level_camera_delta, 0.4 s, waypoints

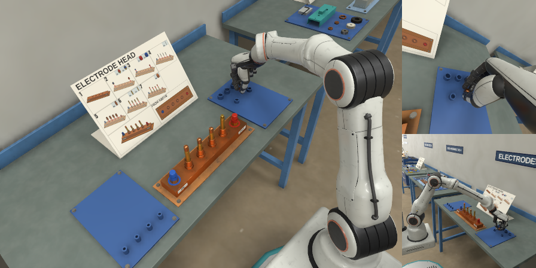R 108 777 967, -1 100 1, -34 -1 94, 6, tips 21 52 176, 34 78 178, 9 81 177, -14 57 89, -30 56 80. Base. Camera 826, -5 73 68, 100 7 0

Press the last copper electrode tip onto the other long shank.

R484423452500484499494t500507498i499496499m500498499r500501494l500501496 B500500500
